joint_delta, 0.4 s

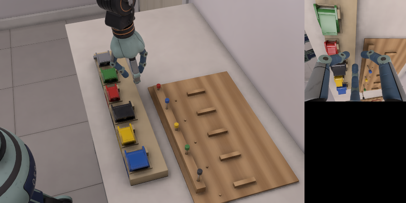R joints -27 16 118 -15 34 63, 394 177 103, 13 -3 -99, 90 -42 13, 34, tips 0 -25 146, 22 12 147, -22 12 146. Torso joints 280. Base. Camera 273 -580 794, 16 67 -73, 97 -23 0

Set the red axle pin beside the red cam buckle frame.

R542532436591534116499t500501500i499499500m500500500 B500500500
